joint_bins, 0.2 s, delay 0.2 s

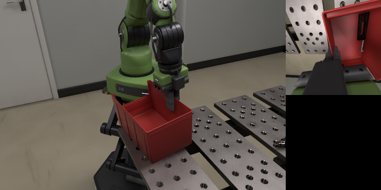R joints -44 26 -8 123 -10 32 -9, 257 230 907, -7 6 -100, 79 -61 -10, 7. Torso joints 180. Camera 893 409 1313, -80 -35 -49, -39 92 -3

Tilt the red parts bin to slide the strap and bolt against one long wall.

123 129 127 130 133 123 130 1 128
